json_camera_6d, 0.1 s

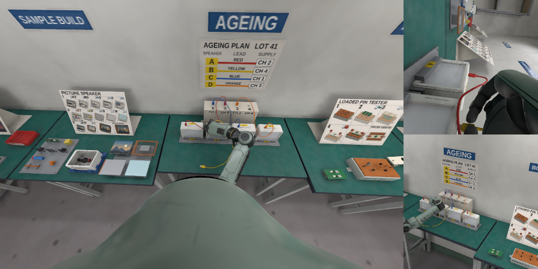R 64 -64 856, -15 -43 89, -98 -7 -20, 0, tips 21 42 130, 26 66 132, 8 54 75, -13 51 67. Base. Camera 1575, 0 -58 -81
{"arm": {"position": [0.064, -0.064, 0.856], "rotation": [-0.150, 0.900, 0.409, -0.977, -0.072, -0.200], "gripper": 0.000, "thumb": [0.021, 0.042, 0.130], "index": [0.026, 0.066, 0.132], "middle": [0.008, 0.054, 0.075], "ring": [-0.013, 0.051, 0.067]}, "base": [0.000, 0.000, 0.000]}

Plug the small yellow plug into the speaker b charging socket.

{"arm": {"position": [0.064, -0.063, 0.858], "rotation": [-0.124, 0.908, 0.400, -0.973, -0.032, -0.229], "gripper": 0.000, "thumb": [0.023, 0.052, 0.125], "index": [0.026, 0.057, 0.128], "middle": [0.008, 0.054, 0.075], "ring": [-0.013, 0.052, 0.067]}, "base": [0.000, 0.000, 0.000]}
